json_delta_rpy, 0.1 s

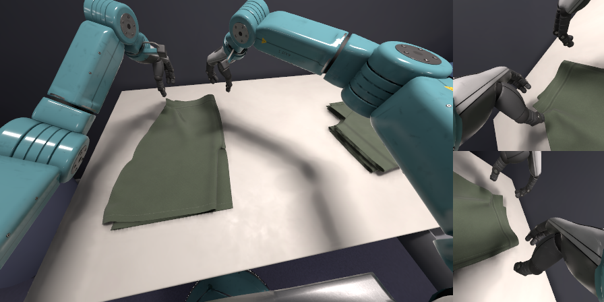R 734 -61 909, 16 -10 -98, 80 60 7, 56, tips 15 11 124, 21 82 125, 4 83 125. L 742 124 911, 0 0 -100, -98 22 0, 64, tips 15 -7 125, 21 -87 125, 4 -87 125. Base. Head -8 52. Camera 220 -10 1184, 61 -8 -79, -14 -99 0

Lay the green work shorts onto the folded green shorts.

{"right": {"position": {"x": -0.1, "y": 0.2, "z": -2.1}, "grip": 0.59}, "left": {"position": {"x": 0.0, "y": 0.1, "z": -1.9}, "grip": 0.68}}
